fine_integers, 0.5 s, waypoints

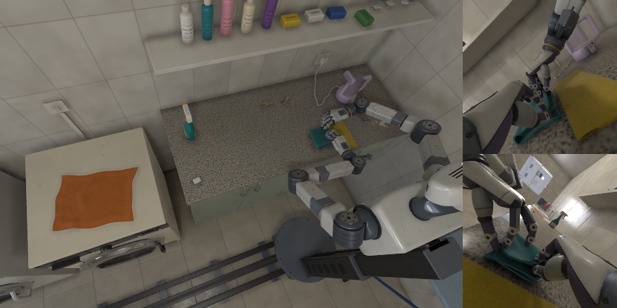R 597 -145 37, 1 43 -90, 2 90 43, 1, tips 16 37 126, 22 53 127, 4 51 126, -13 47 122, -28 48 110. L 505 -139 36, 56 -3 -83, -83 4 -56, 22, tips 25 -35 125, 21 -52 124, 4 -93 126, -12 -94 122, -28 -95 107. Base. Camera 123 729 1196, 37 -23 -90, -34 -94 10
59681,-14510,3734,259,30605,6994,73,1590,3662,12594,2208,5328,12654,420,5142,12566,-1252,4693,12175,-2806,4849,10966,50467,-13933,3633,-18412,19321,-5983,2207,2471,-3542,12548,2054,-5224,12367,410,-9274,12553,-1243,-9386,12166,-2776,-9479,10713,0,0,0

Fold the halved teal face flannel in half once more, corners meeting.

59681,-14511,3633,254,30604,6992,2532,1498,2513,12431,2097,6836,12615,367,6892,12550,-1260,6779,12163,-2840,6698,10982,50461,-13940,3629,-18413,19322,-5982,707,2512,-3840,12452,2024,-4747,12178,415,-9295,12554,-1238,-9406,12164,-2772,-9529,10721,0,2,0
